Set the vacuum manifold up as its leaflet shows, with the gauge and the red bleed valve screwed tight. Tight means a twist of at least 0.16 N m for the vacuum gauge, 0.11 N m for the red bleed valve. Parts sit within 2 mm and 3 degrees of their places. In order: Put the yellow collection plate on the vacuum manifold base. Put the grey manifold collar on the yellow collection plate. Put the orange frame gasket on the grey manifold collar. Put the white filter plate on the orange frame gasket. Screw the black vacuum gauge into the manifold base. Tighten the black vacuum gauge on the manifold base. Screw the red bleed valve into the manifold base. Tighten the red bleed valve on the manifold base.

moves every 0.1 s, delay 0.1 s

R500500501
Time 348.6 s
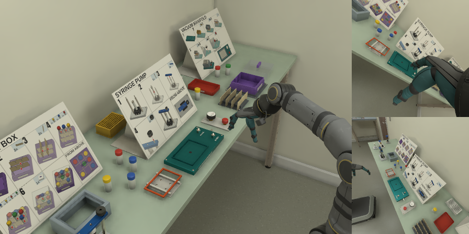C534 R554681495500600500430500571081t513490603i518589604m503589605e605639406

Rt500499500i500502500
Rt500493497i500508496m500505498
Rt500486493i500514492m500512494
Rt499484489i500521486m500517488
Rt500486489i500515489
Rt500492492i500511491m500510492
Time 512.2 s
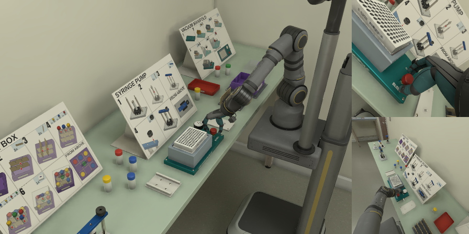C534 R538728562501600500410501543041t513513604i518566606m504566606e616640596

R501499501499455501500
R500499502499459501500
R499499502499463501500
R499498502499466501500
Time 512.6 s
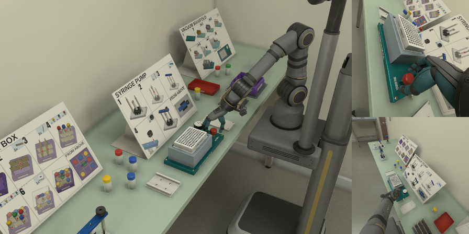C534 R539728562501600500402501482041t513513604i518566606m504566606e622639600

R499498502500468501500
R499499502500467501500
R500499501500462500500
R500499501499455500500
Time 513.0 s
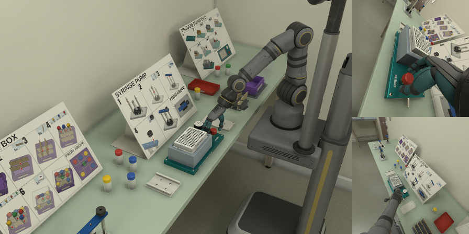C534 R539728563501600500412501453041t513513604i518566606m504566606e621639602

R500498500499448501500
R499498501498441501500e466507480
R499498501498435501500
R499499502499431500500
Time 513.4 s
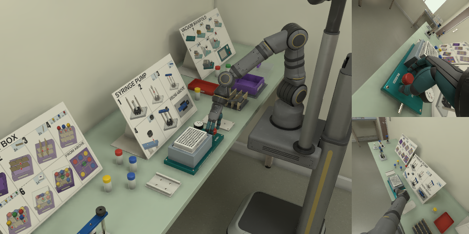C534 R539728563501600501449501414041t513513604i518566606m504566606e615640599

R499499502499429500500
R500500503499429500500
R500500503499429499500
R500500504499429499500
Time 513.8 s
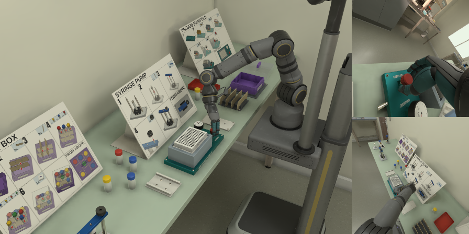C534 R539728563500600501521501402041t513513604i518566606m504566606e600645591

R500500503500429499500e464529480
R499500503500429499500
R499500502500438499500
R499499501500457499500
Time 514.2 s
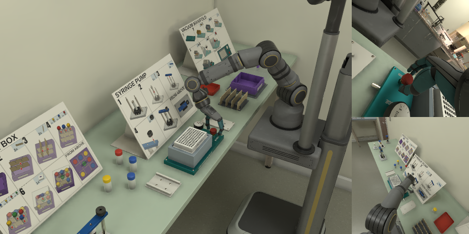C534 R538728564500600500582500443041t513513604i518566606m504566606e588654585

hold
hold
hold
hold
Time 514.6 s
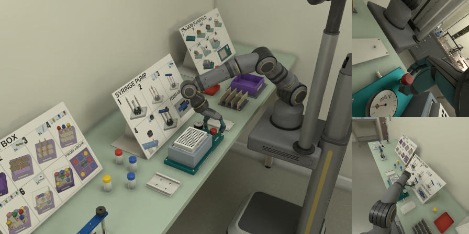C534 R538728564500600500597500477041t513513604i518566606m504566606e584658582

R500500501t500502500i500498500m500498500
Rt500506500i500495500m500494500
Ri500494500
Rt500505500i500494500m500494500
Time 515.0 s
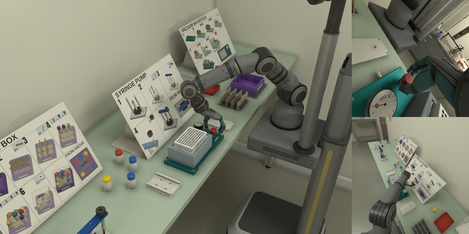C534 R538728564500600500597500478034t513516604i518563606m504563606e584658582

Rt500504500i500494500m500494500
Rt499504500i500494500m500494500
Rt499504500i500494500m500494500
Rt500502500i500499499m500500499
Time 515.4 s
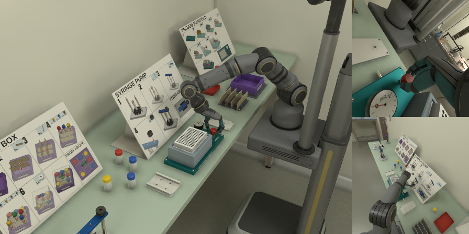C534 R538728564500600500597500477024t513520605i518556606m504557606e584658582

Rt501507498i500494498m500497498
Rt501517495i499489496m500493497
Rt502524491i499483494m500490496
Rt502522492
R500499501500501500500t501517495i499487496m500492497
R501499501500517501500t501515496i499489497m500493498
R501499500500537501500t501516495i499488497m501492498e511487508
R502499500500556501500t501519494i499486496
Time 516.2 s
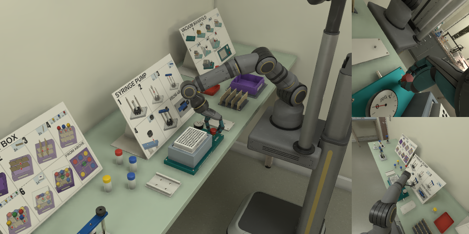C534 R538728564500600500597500475021t513522604i518555605m503556605e585658583

R501499500500566500500t501516495i500489496
R501499500499570500500t501517495i500488496
R501499500499570500500t501520494i499487496m500492497
R500499500499571500500t501522492i499486495
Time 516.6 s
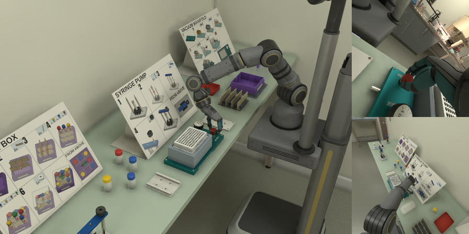C534 R539728563500600501564501423020t513522604i518554605m504556606e591651587

R500499500499571500500t502523492i499485495m500491497
R500499499500571500500
R500499500500570500500
R499499500500566500500
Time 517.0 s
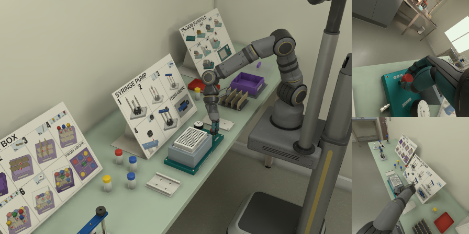C534 R539728563500600500494500400020t513522604i519553605m504556606e605643594

R499500501500561500500
R500500501500555500500
R499499501500547501500
R499499501500539501500
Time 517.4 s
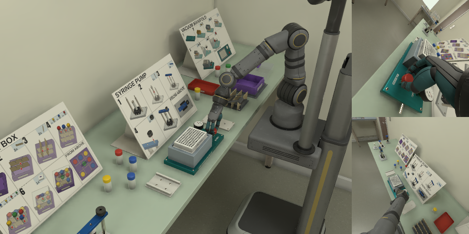C534 R539728562501600501438501422020t513523604i519553605m503556606e618639601

R499499501500534501500m500489495
R499499501500532501500
R500500501500533501500
R499499501500535501500
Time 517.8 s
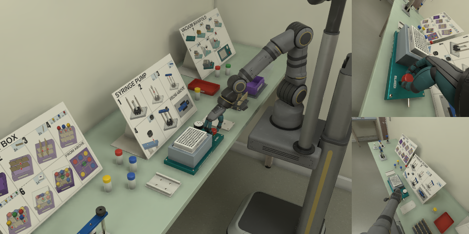C534 R538728562501600500409501459020t513523604i519554605m503556605e622639602

R499499501500537501500
R498499502501540501500
R498499502501549501500
R498499502501558500500
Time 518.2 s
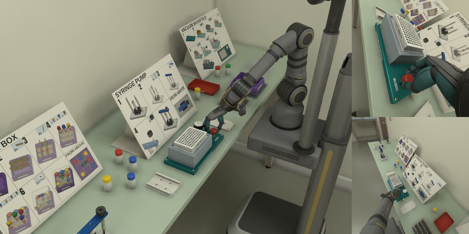C534 R538728562501600499400501490019t512523604i519554605m503557605e622639600

R498499502501566500500
R498499503502569500500
R499499503502571500500
R499499503502571500500e455521468
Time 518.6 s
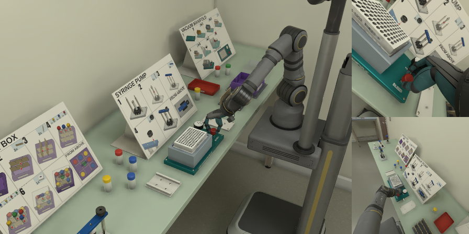C534 R538728562501600498412502548019t513523604i519554605m503556605e613641594

R500499503501571500500
R500499503501571500500
R501499503501571500500
R501499503501567499500
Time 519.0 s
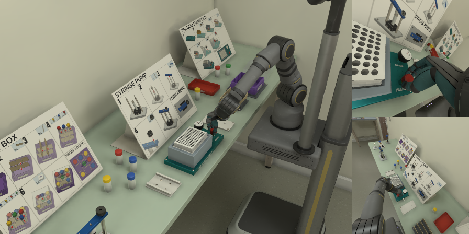C534 R537728563500600499479501598019t512523604i519553605m503556605e599647585

R502499502501550499500t507523492
hold
Rt512523492i497488495m501489496
hold
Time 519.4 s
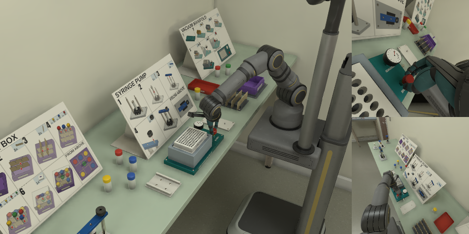C534 R536728563500600500537500593019t507523604i519550605m503557605e590654580

hold
hold
Rt506512497i499494498m500494498
R504498499t499500500i500499500m499500500
R504497499t500499500i501500500m500501500
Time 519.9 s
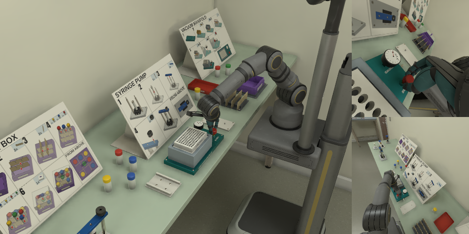C534 R536728564500600500540500592020t508522604i518551605m504557605e590655580

R503495499t500499500i500501500m500502500
R503488500t500499500i499501500m500502500
R502478500t499498500i499501500m500503500
R504468499499496500500t502492500i499509499m500508500
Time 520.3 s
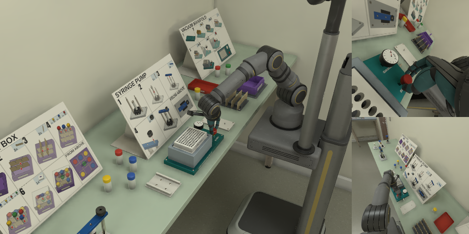C534 R537726563500600501541499591026t508520604i519556606m504560606e590654580

R505462497500492501500t503491500i499513499
R507461497500486500500t504494500i499510500m500504500
R509461496500482500500
R510463495500479500500
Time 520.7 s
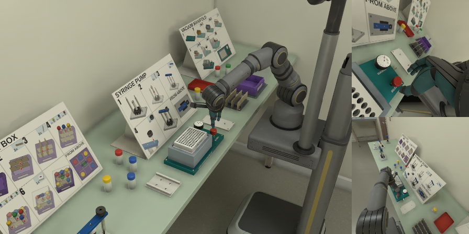C534 R539715562500600500532500595042t511512604i518567605m504567606e594651582

R511464495500478500500t501500500
R511467495500479500500
R511470495500481500500
R508479496500487500500
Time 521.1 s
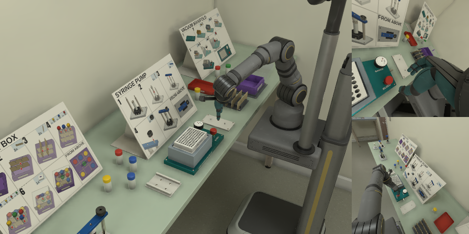C534 R542706560500600500513500599043t512512604i518567605m504567606e600647584

hold
hold
R500498501
hold
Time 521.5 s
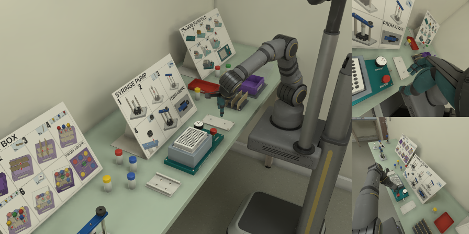C534 R544701559500600500501500600043t512512604i518567605m504567606e604645586

hold
hold
hold
hold
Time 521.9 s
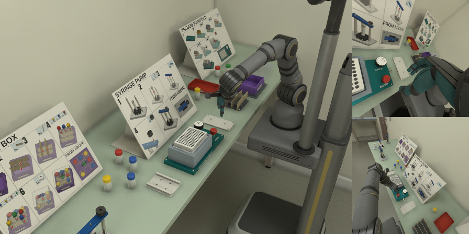C534 R544700559500600500501500600043t512512604i518567605m504567606e604645586

hold
hold
hold
hold
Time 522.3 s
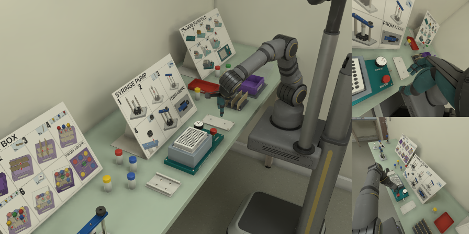C534 R544700559500600500501500600043t512512604i518567605m504567606e604645586

done
